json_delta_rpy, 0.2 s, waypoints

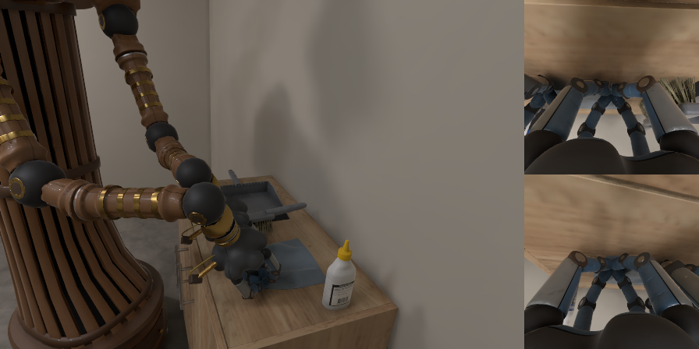R 840 -110 16, 29 41 -87, -23 91 35, 3, tips 0 -11 172, 11 0 173, 0 11 173, -11 0 172. L 756 -21 15, 34 36 -87, -93 4 -35, 4, tips 0 11 171, 12 -2 172, 0 -12 172, -11 0 172. Camera 1070 -666 552, -37 84 -39, 91 42 5

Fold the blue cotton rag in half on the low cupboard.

{"right": {"position": {"x": -0.2, "y": 1.5, "z": 6.5}, "rotation": {"roll": 0.1, "pitch": 0.2, "yaw": 0.0}, "grip": 0.00, "thumb": {"thumb_x": 0.0, "thumb_y": -1.7, "thumb_z": 0.3}, "index": {"index_x": -3.6, "index_y": -0.2, "index_z": -2.6}, "middle": {"middle_x": 0.0, "middle_y": -4.6, "middle_z": -2.8}, "ring": {"ring_x": 4.0, "ring_y": -0.1, "ring_z": -2.5}}, "left": {"position": {"x": -0.4, "y": 0.9, "z": -2.9}, "rotation": {"roll": 0.0, "pitch": 0.1, "yaw": 0.0}, "grip": 0.00, "thumb": {"thumb_x": 0.0, "thumb_y": -0.8, "thumb_z": 0.6}, "index": {"index_x": -6.9, "index_y": 2.2, "index_z": -3.5}, "middle": {"middle_x": 0.0, "middle_y": 7.0, "middle_z": -4.1}, "ring": {"ring_x": 5.8, "ring_y": 0.2, "ring_z": -3.3}}}
